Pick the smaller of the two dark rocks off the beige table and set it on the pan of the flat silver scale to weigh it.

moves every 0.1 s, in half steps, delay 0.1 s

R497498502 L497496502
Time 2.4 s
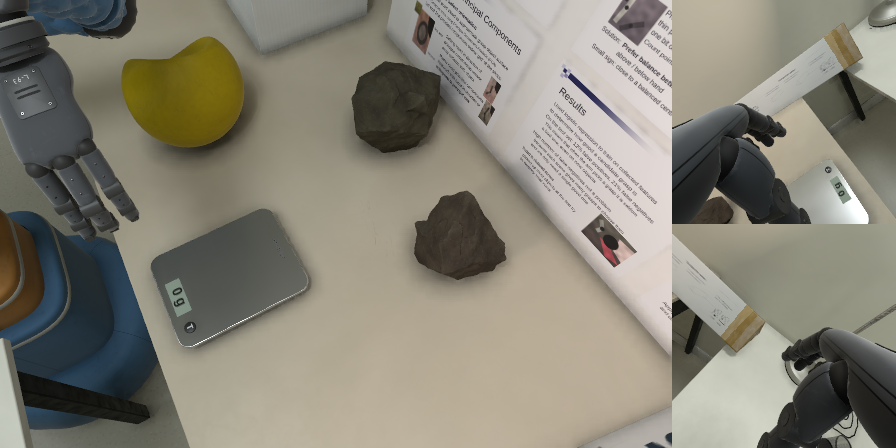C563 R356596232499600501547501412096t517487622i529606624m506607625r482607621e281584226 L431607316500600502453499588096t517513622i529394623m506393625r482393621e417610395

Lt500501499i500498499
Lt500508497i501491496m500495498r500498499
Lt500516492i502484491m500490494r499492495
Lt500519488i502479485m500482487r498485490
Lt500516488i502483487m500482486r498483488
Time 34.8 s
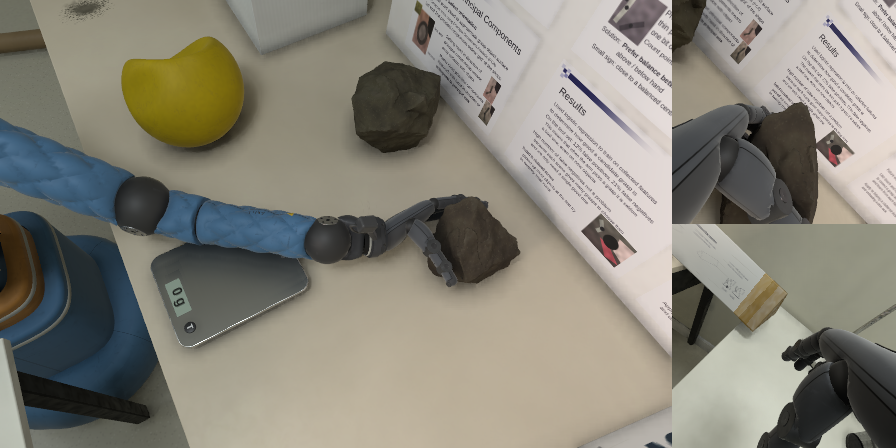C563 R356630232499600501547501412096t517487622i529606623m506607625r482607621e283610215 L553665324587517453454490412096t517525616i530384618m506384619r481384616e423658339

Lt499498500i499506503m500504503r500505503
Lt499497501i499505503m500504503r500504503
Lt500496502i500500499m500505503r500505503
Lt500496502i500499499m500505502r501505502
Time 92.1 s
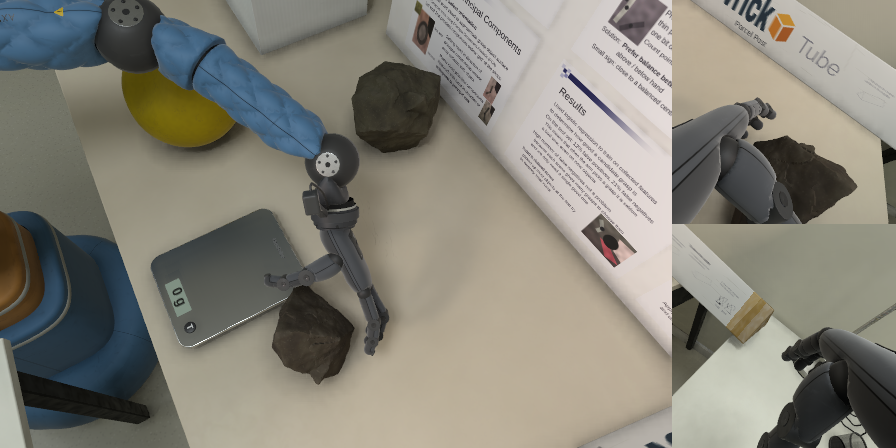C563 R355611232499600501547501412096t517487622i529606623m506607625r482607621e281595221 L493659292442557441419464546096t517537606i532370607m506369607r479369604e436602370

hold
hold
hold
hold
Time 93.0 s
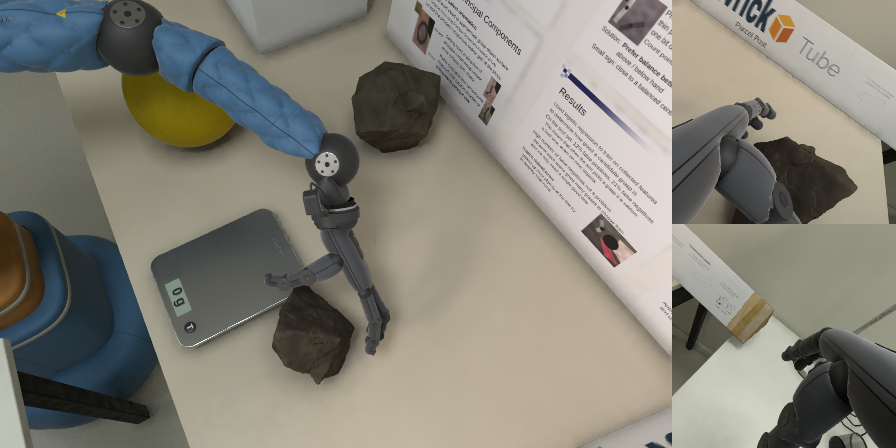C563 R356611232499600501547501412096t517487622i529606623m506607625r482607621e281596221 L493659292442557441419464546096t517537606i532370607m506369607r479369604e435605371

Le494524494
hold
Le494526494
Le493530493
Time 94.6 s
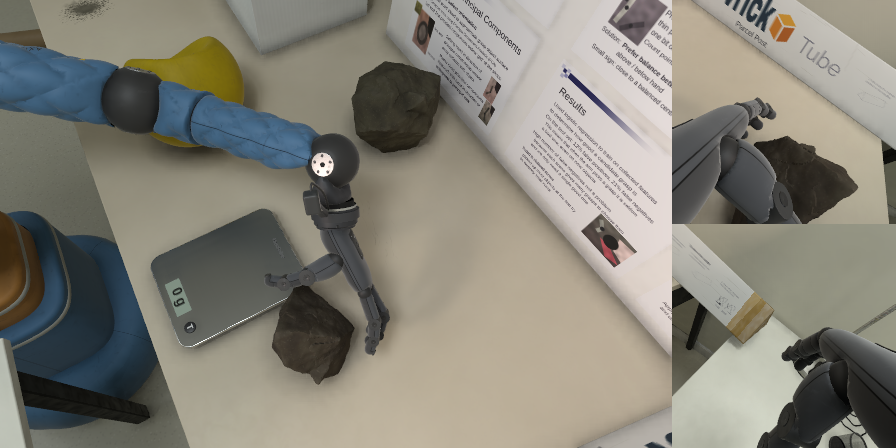C563 R356611232499600501547501412096t517487622i529606623m506607625r482607621e281596221 L493659292442557441418464546096t517537606i532370607m506369607r479369604e428627361

Le492516465
hold
hold
hold
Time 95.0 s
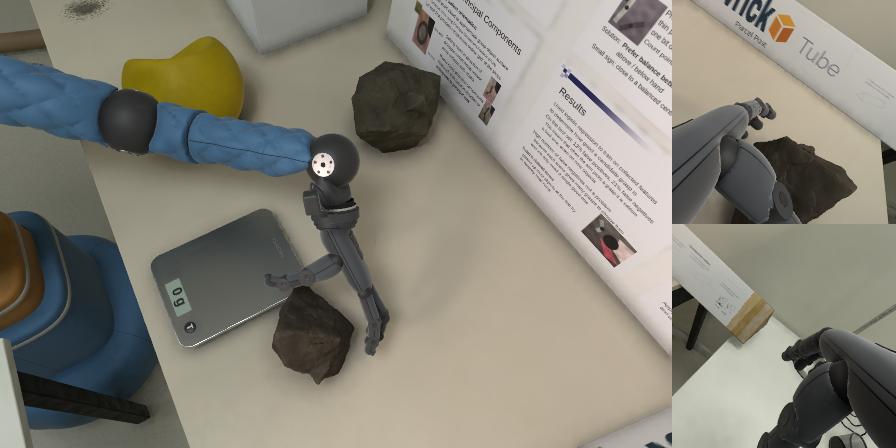C563 R356611232499600501547501412096t517487622i529606623m506607625r482607621e281596221 L493659291442557441419464546096t517537606i532370607m506369607r479369604e427630358

hold
L496498500
L493500497
L491502494
L490504495
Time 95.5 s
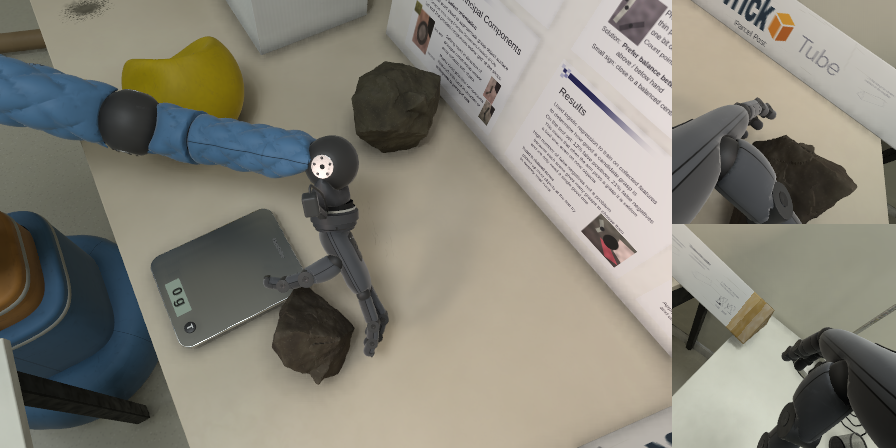C563 R356611232499600501547501412096t517487622i529606623m506607625r482607621e281596221 L493660291442557441419464546096t517537606i532370607m506369607r479369604e427630357

L490504495
L491504496
L490504495
L492502495
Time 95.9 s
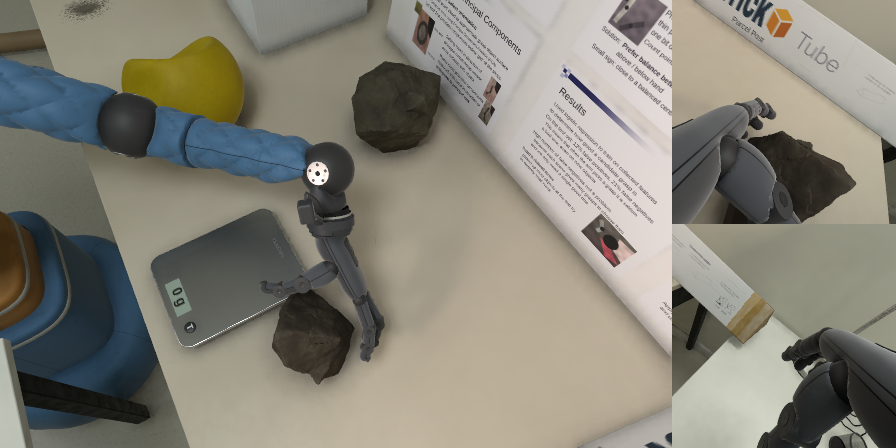C563 R356611232499600501547501412096t517487622i529606623m506607625r482607621e281596221 L491662289442557441418464546096t517537606i532370607m506369607r479369604e426632357

L493498497
L496496500
hold
hold
Lt500497502i500504503m500503503r500504503
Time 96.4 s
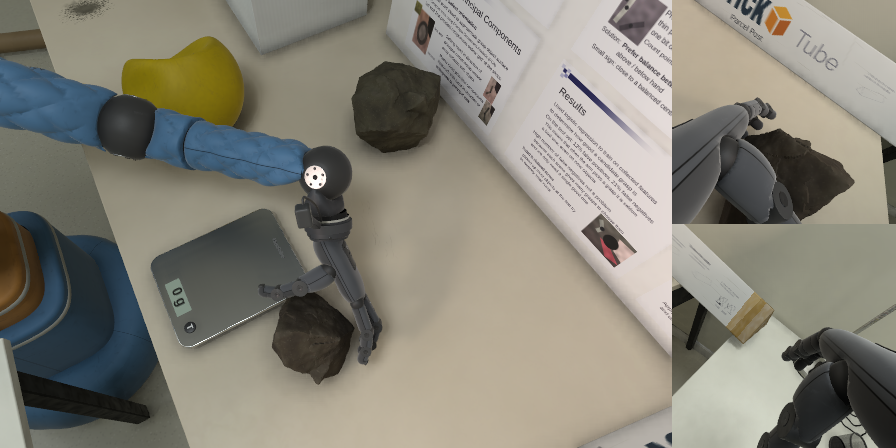C563 R356611232499600501547501412096t517487622i529606623m506607625r482607621e281596221 L491662289442557441419464546096t517537606i532370607m506369607r479369604e425632357

Lt500495503i499505504m500505504r501505505
Lt500495503i499505504m500505504r501505504
Lt500496505i500504504m500504504r501505504
Lt500496505i500504503m500504504r501506504
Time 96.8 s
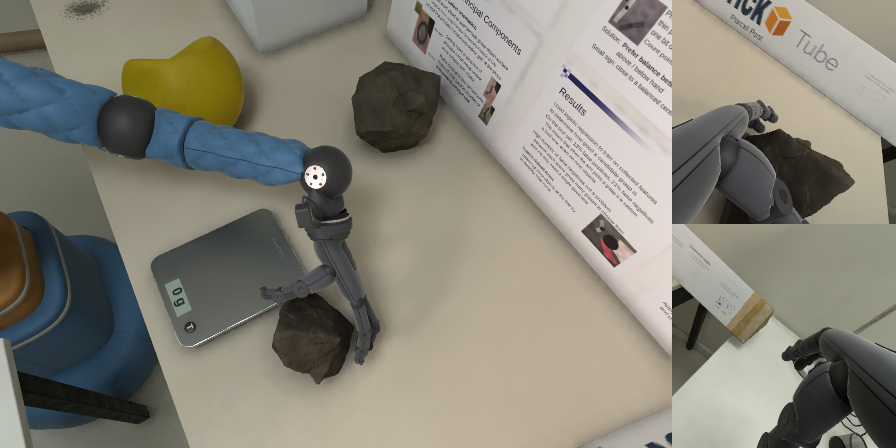C563 R356611232499600501547501412096t517487622i529606623m506607625r482607621e281596221 L491662289442557441419464546096t517532610i531376611m506375612r480375609e425632357

Lt500495505i499504504m500504504r501505504
Lt500495503i499505504m500505504r500504504
Li499505504m500506504r500504503
Lt500498501i499507504m500506504r501505504
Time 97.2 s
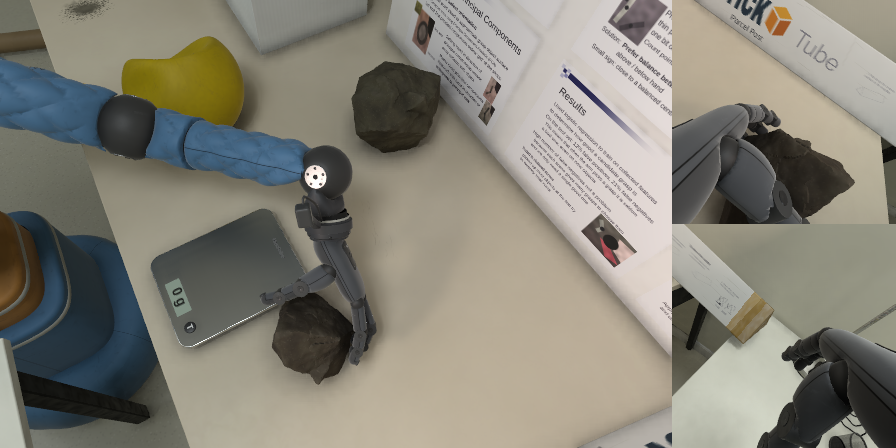C563 R356611232499600501547501412096t517487622i529606623m506607625r482607621e281596221 L491662289442557441419464546096t517526615i530382616m506380617r481381614e425632357

Li499506504m500506504r501506504
Li499506503m500505503r501506503
Lt500499500i499505503m500501500r500501500
Lt500497501i499505503
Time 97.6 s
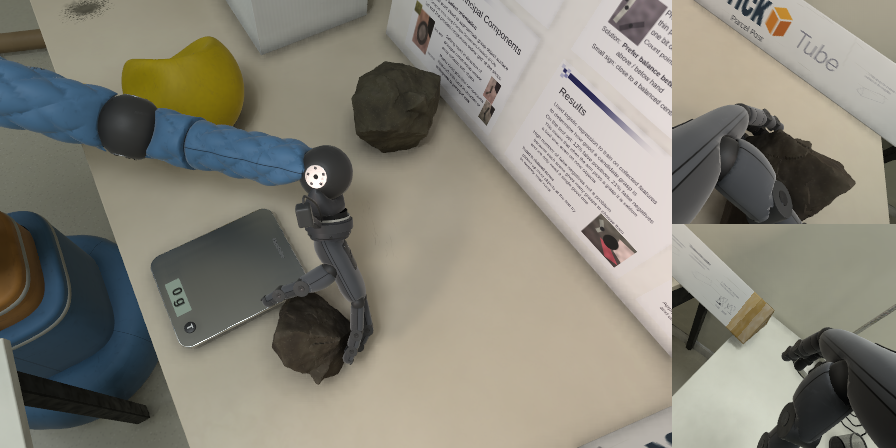C563 R356611232499600501547501412096t517487622i529606623m506607625r482607621e281596221 L491662289442557441418465546096t517524616i530389620m506385620r481384616e425632357

R496496500 Lt500496501
Lt500496502i499505503
Lt500496502i499505502
Lt500495503i499505502
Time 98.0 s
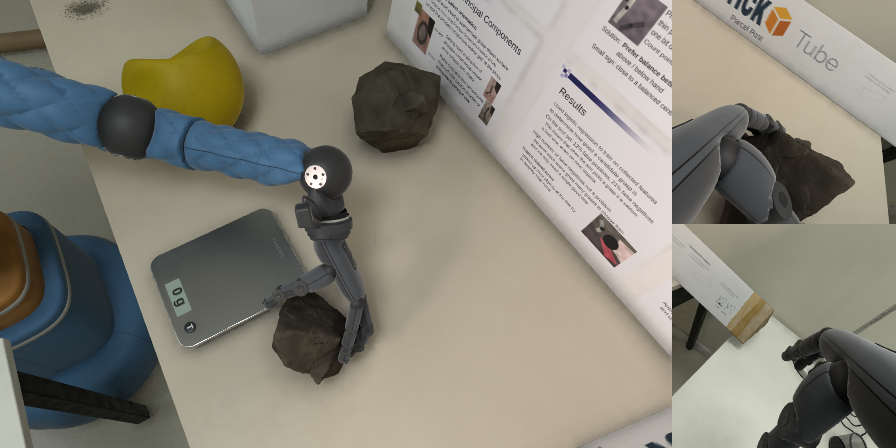C563 R356611232499600501547501412096t517487622i529606623m506607625r482607621e281596221 L491662289442557441418465546096t517520618i529394623m506384620r481383616e425632357

Lt500494503i500501500
Lt500495503i500499500
Lt500495502
Lt499495502
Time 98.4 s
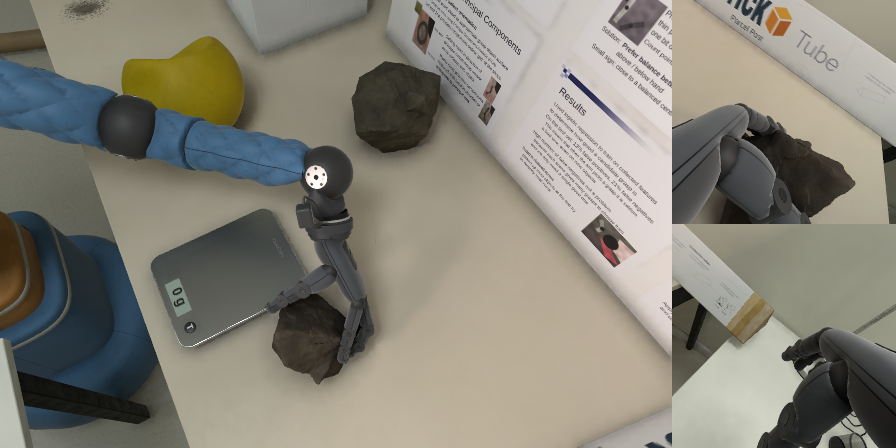C563 R356611232499600501547501412096t517487622i529606623m506607625r482607621e281596221 L491662289442557441419464546096t517514622i529394623m506384620r481383616e425632357

Lt499495502
Lt500497501
Lt500499500i500502501m500503502
Lt500488503i499508503m500506503r500502501
Lt500477504i499515504m500510503r500504502
Lt501470503i499518504m500511502r500505502
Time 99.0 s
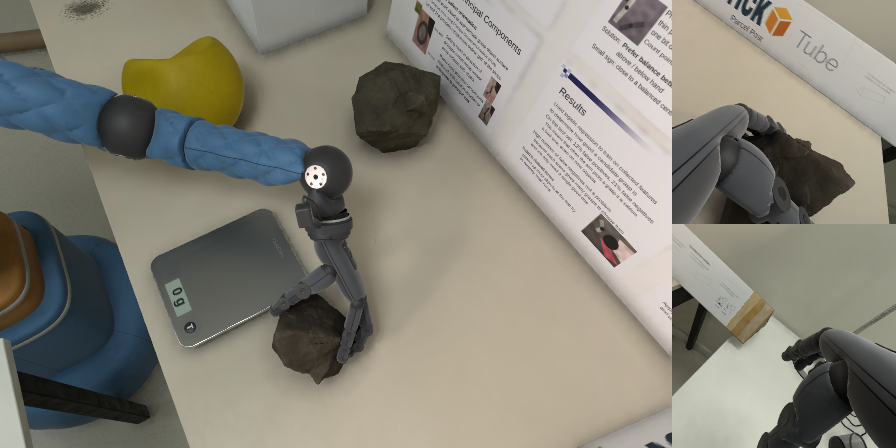C563 R356611232499600501547501412096t517487622i529606623m506607625r482607621e281596221 L491662289442557441418465546096t517507624i529397624m506386621r481384616e425632357

Lt501471503i499516504r500506502
Li499515503m500511502
Lt501474503r500506502
hold
L497498499500498500500
L507498493500490500500
L516496488500482500500
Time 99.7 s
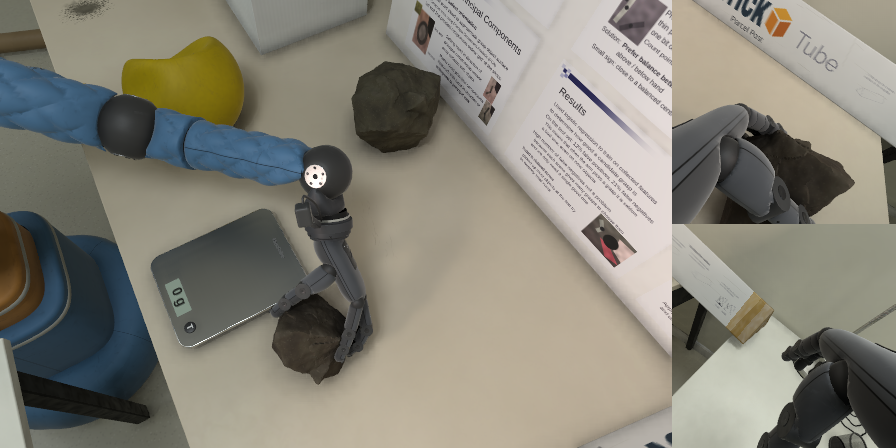C563 R356611232499600501547501412096t517487622i529606623m506607625r482607621e281596221 L491662289443557440418465545096t516507623i529399625m506387621r481385616e425632357

L519496489500476500500t502471504i500512503m500508502r500504502
L518498491500472500500
L513498494500468500500
L511498498502466499500t504468504i500511502m500506501r500504501
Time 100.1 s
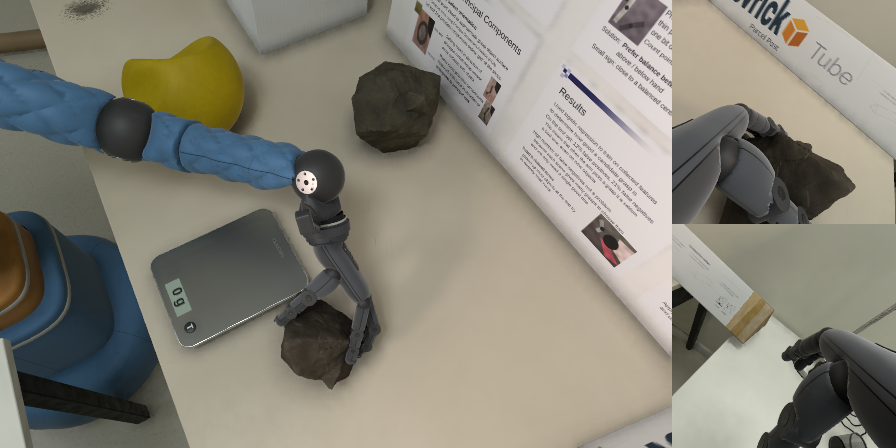C563 R355611232499600501547501412096t517487622i529606623m506607625r482607621e282596221 L495662286454556431411465530096t515510622i528400625m506389622r481386617e422636359

L509500499502466499500
L509500499500464500500
L509500499501460502500t505467504i500510502r499502501
L509500499500458500500i500510502m500504500r499501501
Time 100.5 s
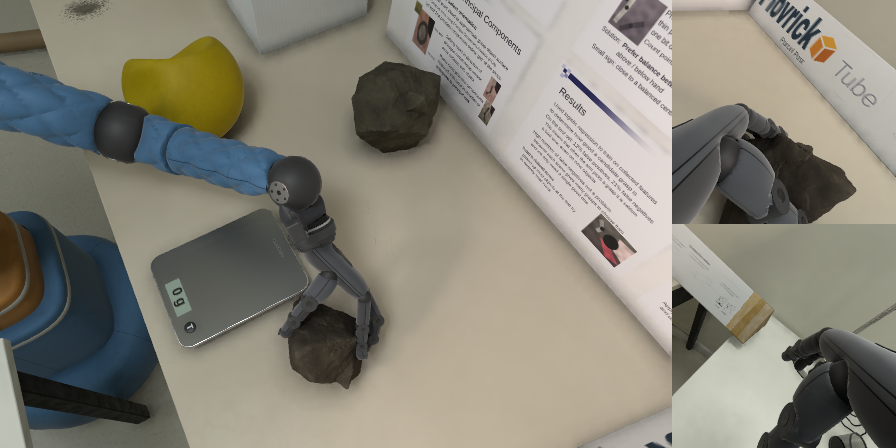C563 R355611232499600501547501412096t517487622i529606623m506607625r482607621e282596221 L498662285472557423407465508096t514511622i528400625m506390622r481387617e418642362

L508498502500460500500t506467504i500510502r499502501
L507498503501460502500t507467504i500510502r499503501
L508498505501458502500i500510502m499504501r499503501
L508498505500458500500i500510502m499504501r499503501
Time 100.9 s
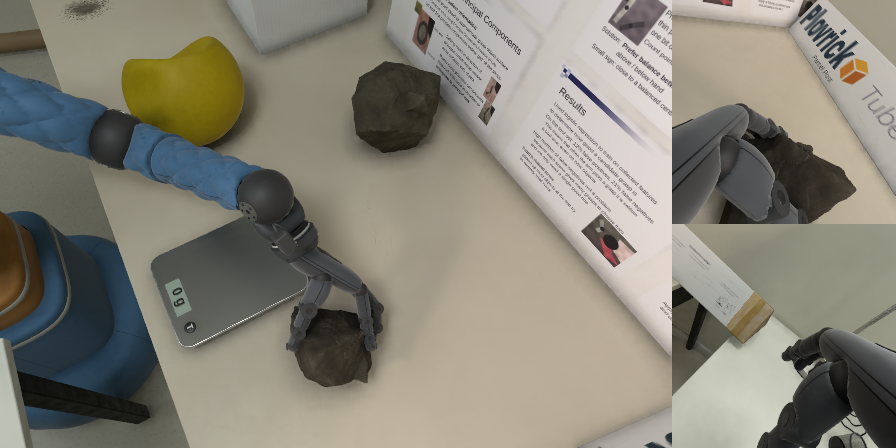C563 R356611232499600501547501412096t517487622i529606623m506607625r482607621e282596221 L500662285495557418408465481096t515510622i528400625m506390621r481387617e413647360

L506500506500458500500i500510502m499504501r498503501
L504500507499460503500t506467504i500510502m499504501r498502501
L505498509499462503500i500510502m499504501r498502501
L504498510499462503500i500510502m499504501r498503501
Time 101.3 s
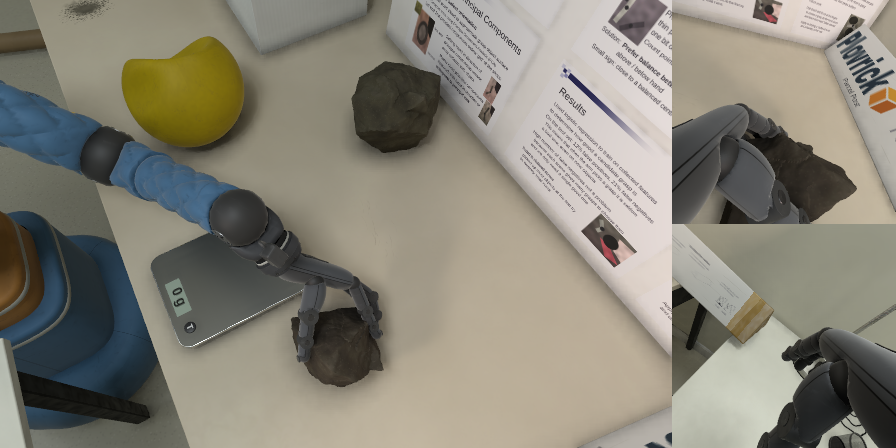C563 R356611232499600501547501412096t517487622i529606623m506607625r482607621e282595221 L502662286518557420417466457096t516510622i528400625m506390622r481387617e408651355

L502498508499462503500t506466504i500510502m499504500r498503501
L502498508499464503500i500510502m499504500r498503501
L501498509498468501500i500510502m499504500r498503501
L502498511498470501500i500510502m499504501r498503501
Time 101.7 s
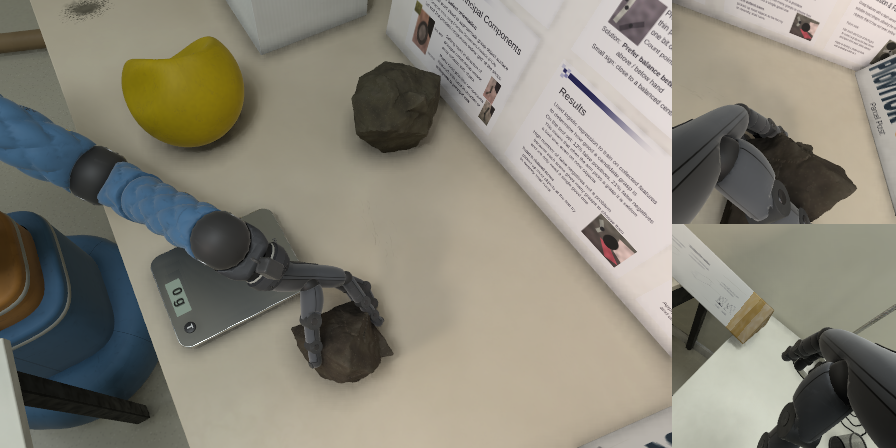C563 R356611232499600501547501412096t517487622i529606623m506607625r482607621e282595221 L504662287538557427430466437096t516510623i528400625m506390621r481387617e405653348

L502498511499474503500i500510502m499504501r498502501
L502496511499478503500i500510502m499504501r498502501
L501496509497486502500i500510502m499504501r498503501
Lt505466504i500510502m499504501r498503501
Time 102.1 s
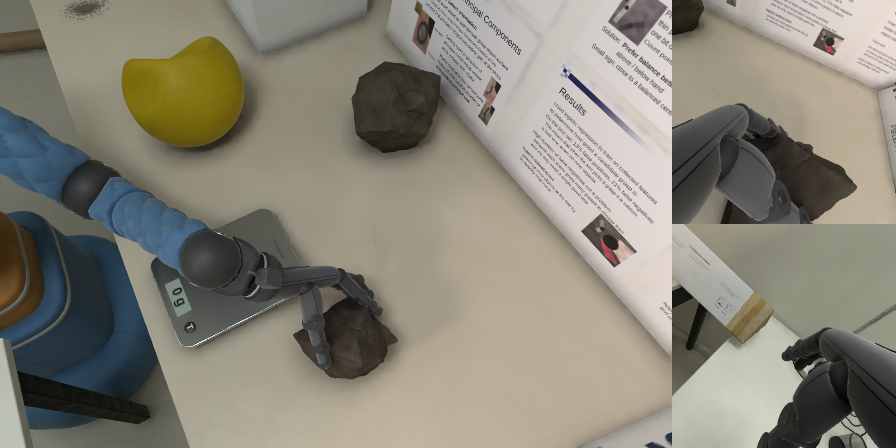C563 R356611232499600501547501412096t517487622i529606623m506607625r482607621e282595221 L505662289549557434441466427096t517510623i529399625m506390621r481387617e404653343

L499498506498496501500i500510502m499504501r498503501
Li500510502m499504501r498503501
Li500510502m499504501r498503501
L501496506495498503500i500511503m499504501r497503501
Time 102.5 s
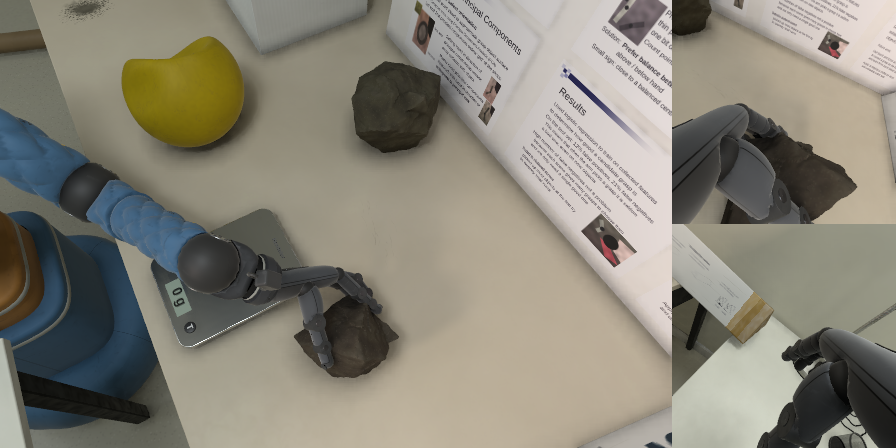C563 R355611232499600501547501412096t517487622i529606623m506607625r482607621e282595221 L505662289550557435442466426096t517510623i529399625m506389621r481387617e404653343

L505496509488496507500i500511503m499504501r497503501
L509494515481494511500t505466504i501510502m499505501r497503501
L514494519474494516500i501510502m499505501r497503501
L518494522468494517500i501511503m499505501r497503501
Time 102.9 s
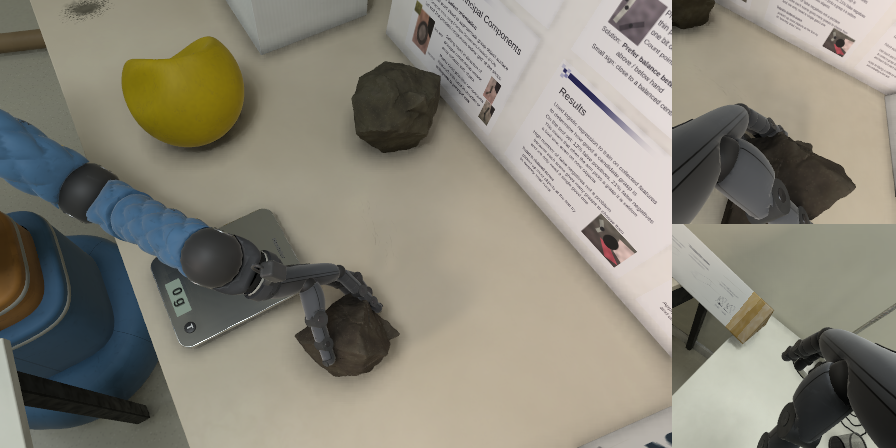C563 R355611232499600501547501412096t517487622i529606623m506607625r482607621e282595221 L506661290549554431445458428096t516510623i529399625m506389621r481386617e405653342

L516496523465492519500t507465504i501511503m499505501r497503501
L516496523463492520500i501510502m499505501r497503501
L517498520463492520500i501510502m499505501r497503501
L519500519463494520500i501511502m499505501r497503501
